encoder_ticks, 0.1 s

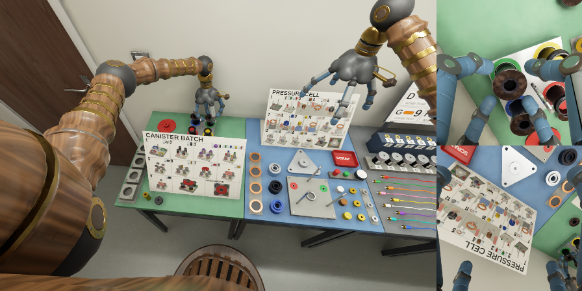R joints 35 74 -63 90 72 -116 -43, 751 -215 1236, 0 0 -100, 0 100 0, 195, tips 0 -110 179, 109 0 179, 0 109 179, -109 0 179. L joints 34 80 -108 58 100 -74 59, 795 294 938, -15 -12 -98, -78 -59 19, 66, tips 0 43 179, 43 0 179, 0 -43 179, -43 -1 179. Torso joints 481. Base. Camera 108 23 1714, 54 18 -82, 31 -95 0
2452,2892,1329,3074,2871,732,1557,195,0,-110,179,109,0,179,0,109,179,-109,0,179,2438,2954,818,2710,3191,1203,2725,66,0,43,179,43,0,179,0,-43,179,-43,-1,179,481,0,0,2048

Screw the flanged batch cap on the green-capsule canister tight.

2452,2892,1329,3076,2871,732,1557,195,0,-110,179,109,0,179,0,109,179,-109,0,179,2439,2953,818,2712,3189,1205,2726,66,0,43,179,43,0,179,0,-43,179,-43,-1,179,481,0,0,2048
